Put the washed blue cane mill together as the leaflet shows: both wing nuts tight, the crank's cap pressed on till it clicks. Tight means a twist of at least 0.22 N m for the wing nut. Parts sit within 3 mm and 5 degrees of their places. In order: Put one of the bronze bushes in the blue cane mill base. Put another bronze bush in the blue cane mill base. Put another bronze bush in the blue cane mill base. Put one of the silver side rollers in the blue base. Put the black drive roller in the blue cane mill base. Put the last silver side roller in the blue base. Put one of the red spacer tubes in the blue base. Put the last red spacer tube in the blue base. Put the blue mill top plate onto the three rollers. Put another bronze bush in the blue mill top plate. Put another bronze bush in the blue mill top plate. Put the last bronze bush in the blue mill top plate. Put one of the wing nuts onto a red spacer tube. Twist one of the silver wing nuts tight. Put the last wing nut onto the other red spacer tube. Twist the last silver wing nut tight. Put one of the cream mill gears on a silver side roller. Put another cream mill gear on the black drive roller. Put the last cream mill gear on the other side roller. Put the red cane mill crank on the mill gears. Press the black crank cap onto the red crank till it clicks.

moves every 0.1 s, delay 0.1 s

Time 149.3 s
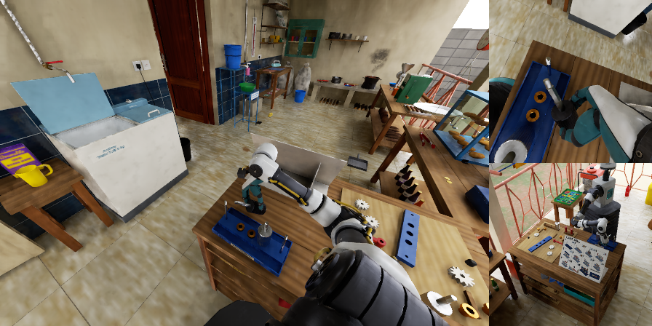C538 R514630351528584454439553559042t515519624i523576625m506575625r490543556l478542551e574600309 E460536

R496496495 B500494502
R496496496 B499495502
R497495496 B499496501
R497495497 B500497501
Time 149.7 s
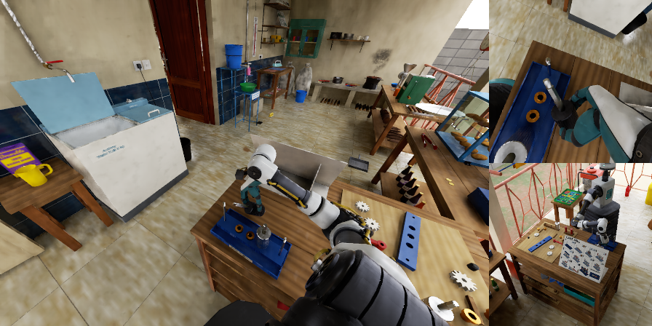C538 R513630349528584453440553559042t515519624i523576625m506575625r490543556l478542551e573602309 E460536

R498495497 B500497501
hold
hold
hold
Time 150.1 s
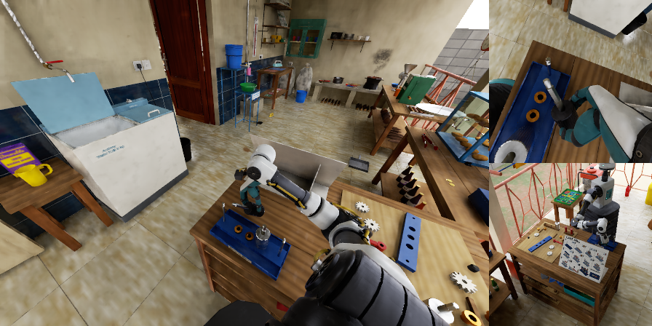C538 R513630349528584453440553559042t515519624i523576625m506575625r490543556l478542551e573602309 E460536

hold
hold
hold
R498495498498497503500
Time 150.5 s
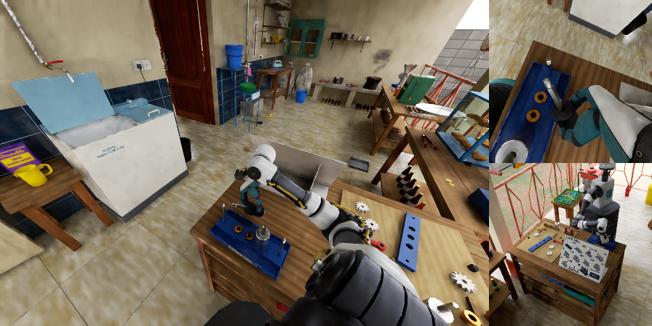C538 R513630349528584453440553559042t515519624i523576625m506575625r490543556l478542551e573602309 E460536

R497494496495494507500
R496494494492491510500
R495494493491490512500
R494494493490489513500
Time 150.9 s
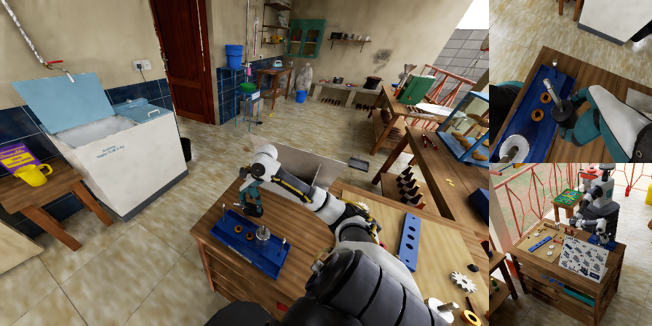C538 R512630347524583449430551549042t514519624i523576625m506575625r490543556l478542551e577597310 E460536

R494494493490488514500
R495494493489488514500
R496493492489489514500
R496493492490489514500t505532491m500481494
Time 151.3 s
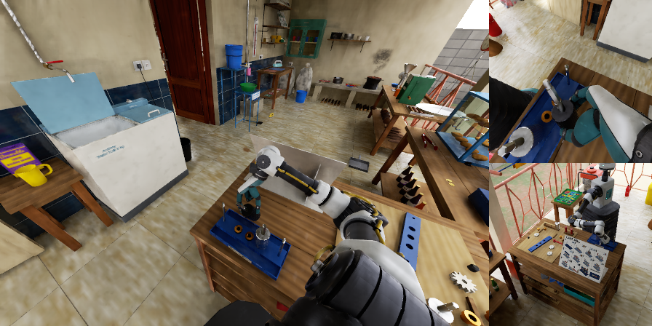C538 R509629344518579441414542530042t513519624i523575625m506575625r490543556l478542551e579593311 E460536

R496493491490488514500
R497494491490488513500
R498493491490488513500
R498493491489488513500
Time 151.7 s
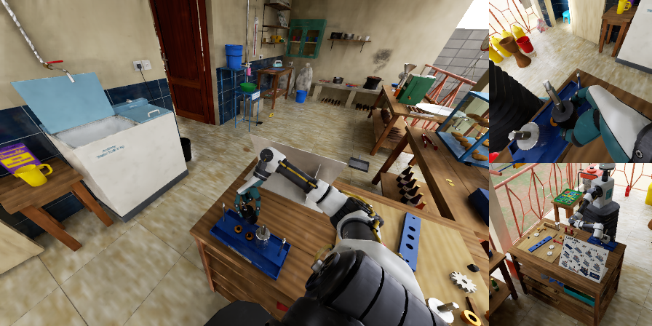C538 R508628341514573433405528510042t513518624i523575625m506575626r490543556l478542551e578593312 E460536

R499493490489488513500
R499493490490489513500
R499494490491490512500
R499495489492492510500t507534490m500482494
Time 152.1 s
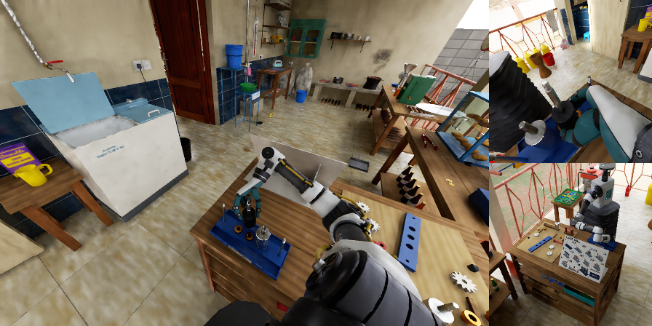C538 R508626337513566426401510492042t512517624i523574625m506574625r490543556l478542551e573597313 E460536

R500497487494494507500
R501498485497496503500
R502499484
R501498489500500500500t508534490
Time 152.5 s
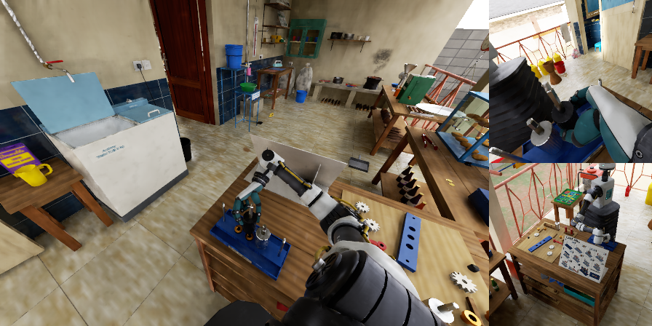C538 R508626332513562422401501484042t513517624i523574625m506574625r490543556l478542551e572600312 E460536

hold
hold
hold
hold
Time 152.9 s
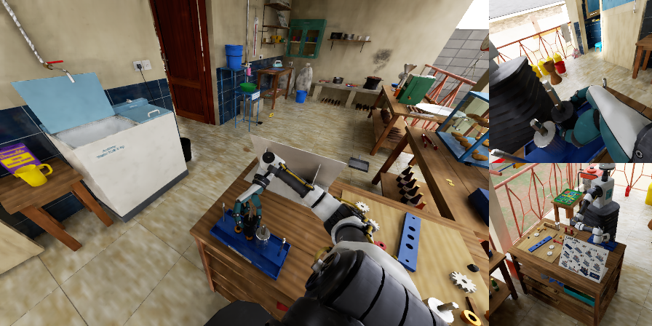C538 R508627330513562422401501484042t514517625i523574625m506574625r490543556l478542551e574599311 E460536

hold
R500497500
R501497501
hold
hold
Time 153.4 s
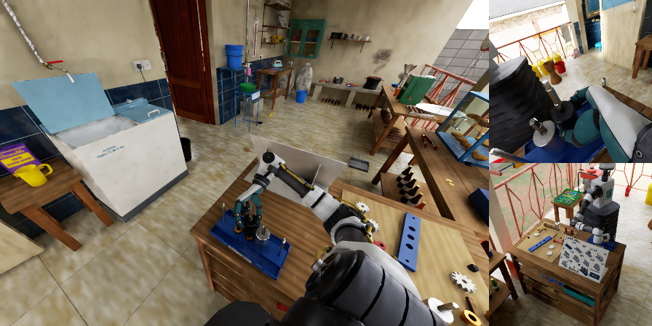C538 R508627331513562422401501484042t514517625i523574625m506574625r490543556l478542551e574599311 E460536

R499496499
hold
R499497497
R500499495499500499500t508534490
R500500495
hold
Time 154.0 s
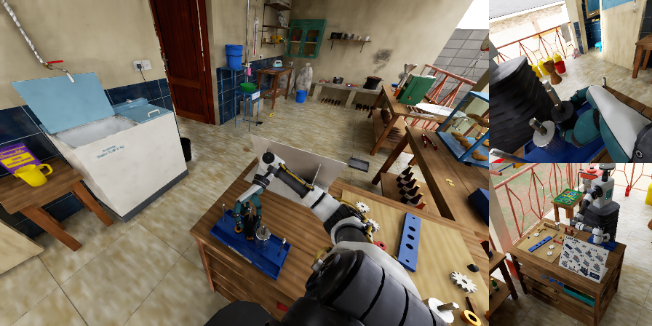C538 R508628330513561422401501484042t514517625i523574625m506574625r490543556l478542551e574599310 E460536

hold
R500496499
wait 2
R500497499
R500498499
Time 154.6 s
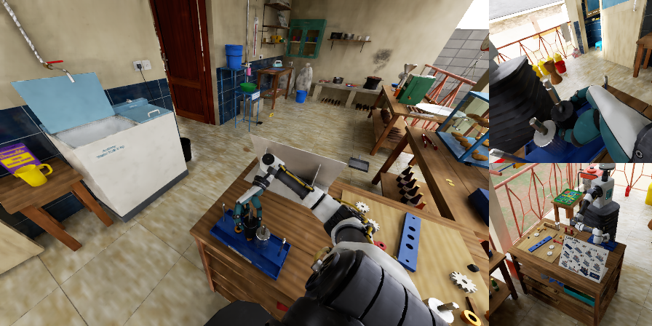C538 R508628329513561422401501484042t516517625i523574625m506573625r490543556l478542551e574599310 E460536

R499500499
R499502499
R499505500
R500507500t505535490m500484495
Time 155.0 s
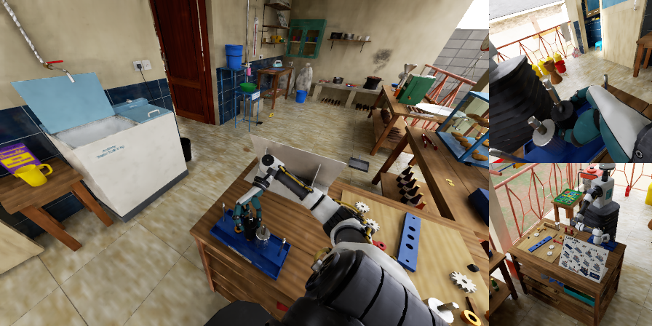C538 R508630329513561422401501484042t516517625i523574625m506573625r490543556l478542551e574600310 E460536

R500507499
R500506499
R500502499
hold
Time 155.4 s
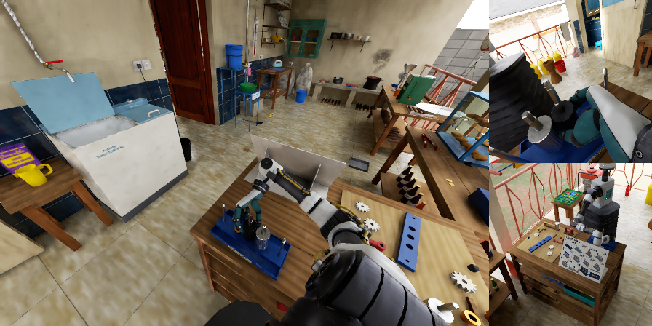C538 R508634329513561422401501484042t515517625i523574625m506574626r490543556l478542551e572603309 E460536

hold
R500498498t504527494i499486497m500487496
Rt501509499i500495499m500496499
Rt500499500i500501500m500501500
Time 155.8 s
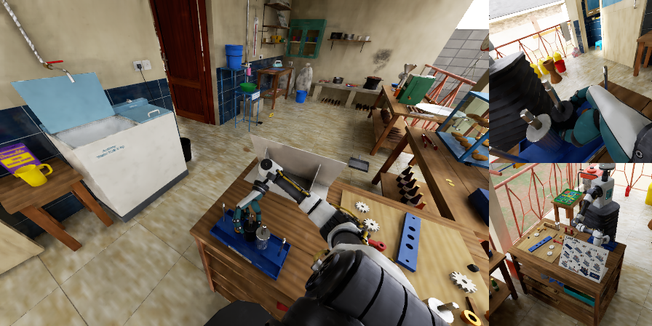C538 R508635329513561422401501484043t515517625i523574625m506574626r490543556l478542551e572603308 E460536

Rt500497500i500503500m500503500
Rt501496500i500505500m500505500
Rt501493500i500510500m500509500r500498504l501498503
Rt501496500i500506500m500506500r500499504l500499503
Rt500499500i500502500r500498507l500499504
